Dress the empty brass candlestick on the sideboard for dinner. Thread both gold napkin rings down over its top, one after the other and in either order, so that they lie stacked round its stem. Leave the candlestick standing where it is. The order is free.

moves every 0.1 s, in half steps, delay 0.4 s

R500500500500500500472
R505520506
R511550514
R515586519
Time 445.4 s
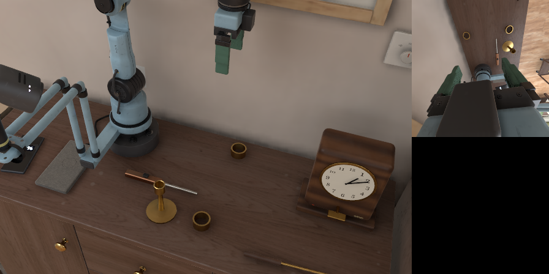C544 R519637461496600505468503405094

R515608521
R515618521
R514620523
R515618525
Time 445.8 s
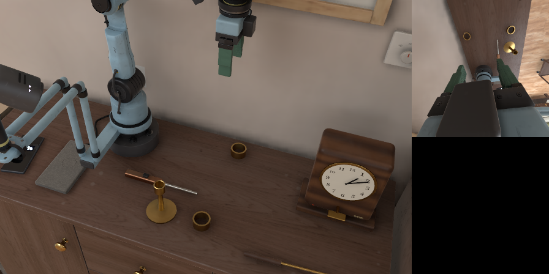C544 R521643463496600505468503405067

R514620529
R514618529
R515614527
R517614526
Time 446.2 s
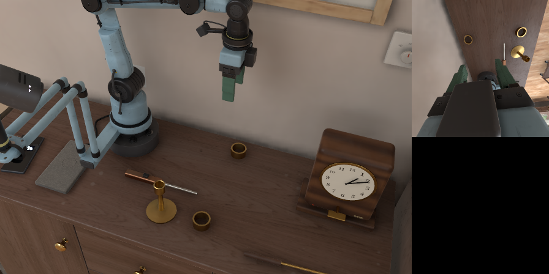C544 R524669468496600505468503405066

R521616527
R521620529
R518622530
R513610527
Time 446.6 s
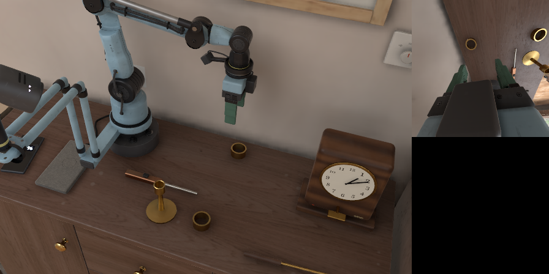C544 R527692473496600505468503405066

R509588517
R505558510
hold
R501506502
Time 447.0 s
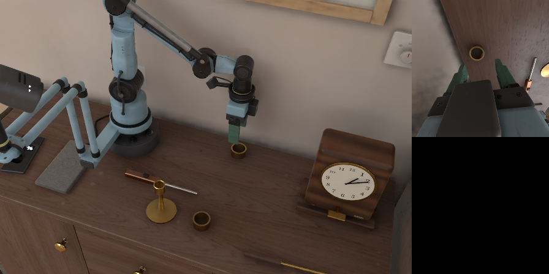C544 R530712478496600505468503405066

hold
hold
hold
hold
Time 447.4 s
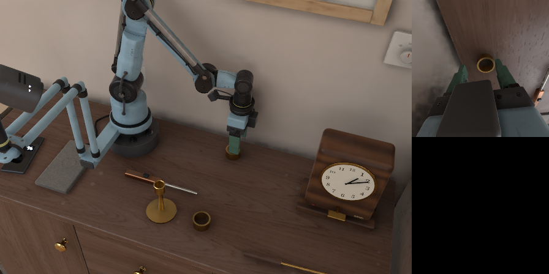C544 R531722480496600505468503405066

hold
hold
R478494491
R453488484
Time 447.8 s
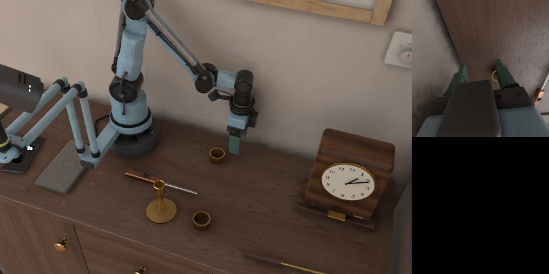C544 R531722480496600505468503405066

R428490475
R419498472
R426512474
R447524482
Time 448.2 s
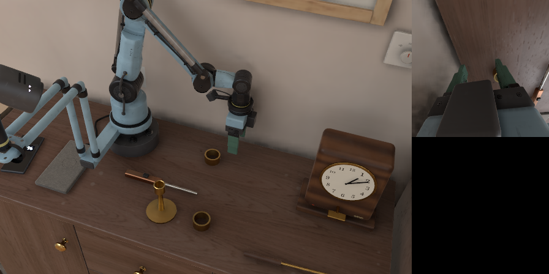C544 R529722479496600505468503405066

R472530490
R489528495
R498520499
R500514500
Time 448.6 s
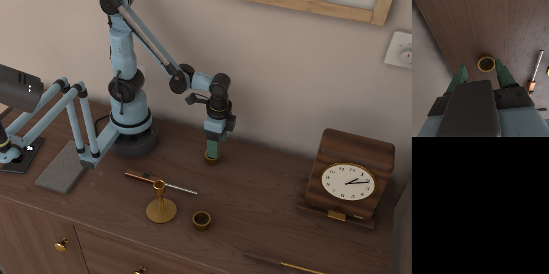C544 R514722474497600505468504405066

hold
hold
hold
R500500500500500500464
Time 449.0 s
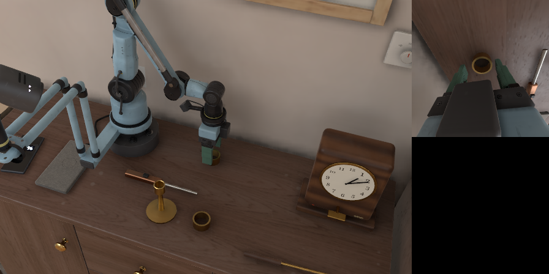C544 R512727473496600505468504405066

hold
hold
hold
hold
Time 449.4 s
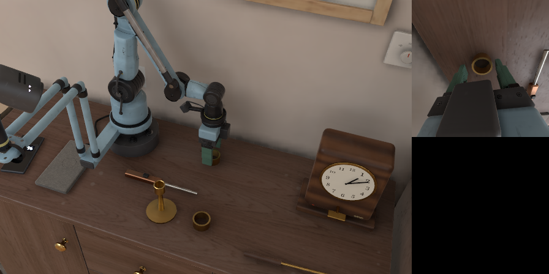C544 R512728473496600505468503405066

hold
hold
hold
R497466495
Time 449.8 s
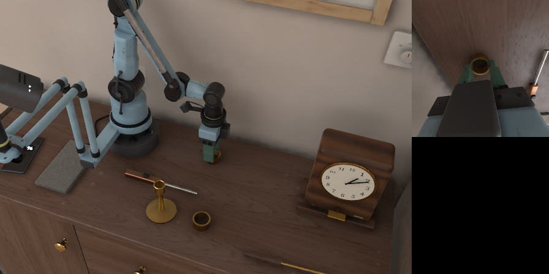C544 R512728473496600505468503405040

R491432487
R478406475
R466404461
R455412441
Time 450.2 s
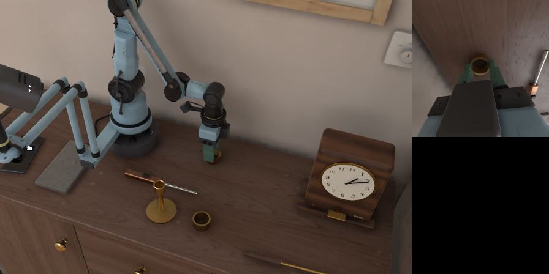C544 R512727473496600505468503405040

R447424424
R439442411
R433456403
R430468398
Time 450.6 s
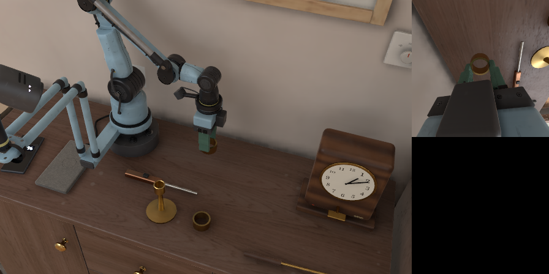C544 R508710468497600505468504405040

R432476398
R432486398
R431494402
R439500417
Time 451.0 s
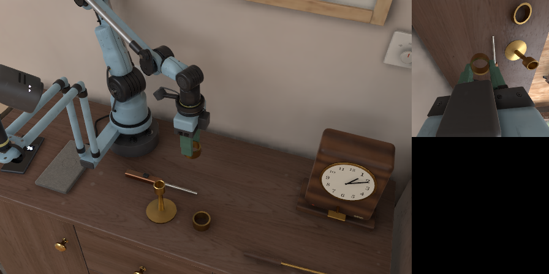C544 R494699448497600506468504405040

R450502437
R471502464
R488502484
R497500495
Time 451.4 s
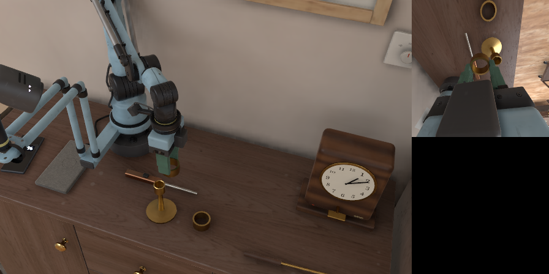C544 R483697432497600506468504405040

hold
hold
R501506498
R501514496
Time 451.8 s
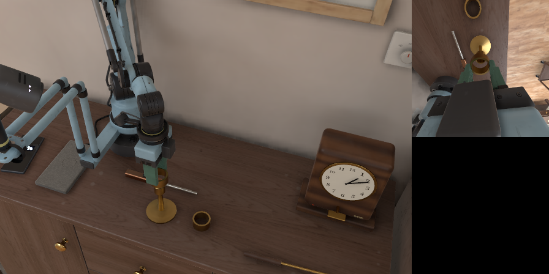C544 R478697426496600505468503405040

R501522498
R500526500
R502536501
R502546501
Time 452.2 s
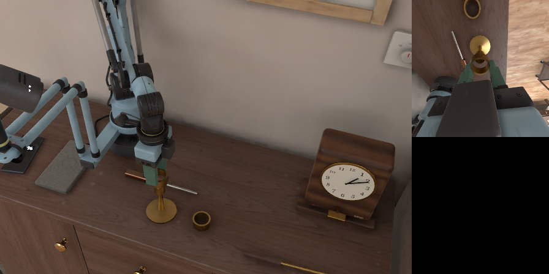C544 R478698425496600505468503405040

R502556501
R500558500
R501564498
R501566498
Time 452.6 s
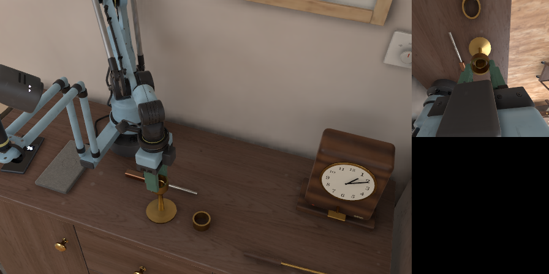C544 R479705425496600505468503405040

R500562500
R499552502
R498534501
R498518499500500500526
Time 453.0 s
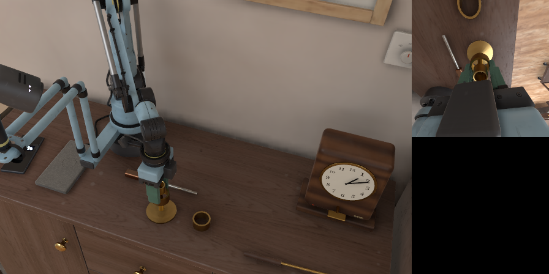C544 R479718425496600505468503405040

R498506499
hold
hold
hold
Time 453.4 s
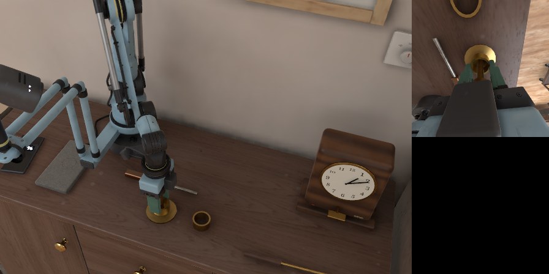C544 R478725425496600505468503405040

hold
hold
hold
hold
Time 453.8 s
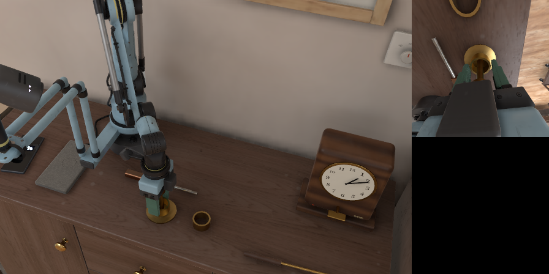C544 R478725425497600505468503405064

hold
R502464501
R506428500
R515400498
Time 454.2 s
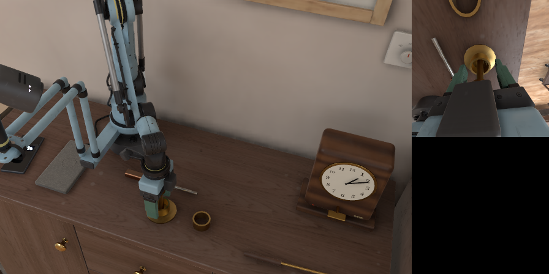C544 R478725425496600505468503405066

R531402493
R561442483
R586496471
R596544464
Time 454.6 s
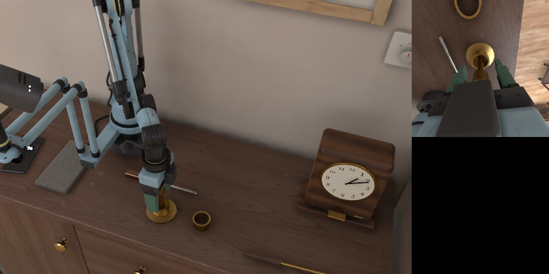C544 R479714425496600505468503405066

R589570466
R568574474
R547564481
R526538491
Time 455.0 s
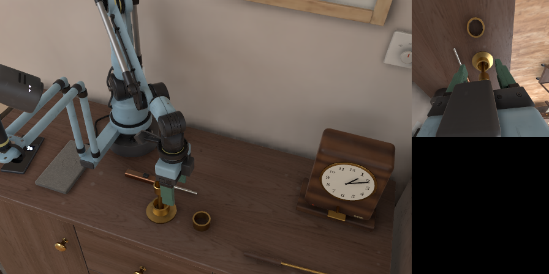C544 R494710420496600505468503405066

R511516497
R502502501
hold
hold
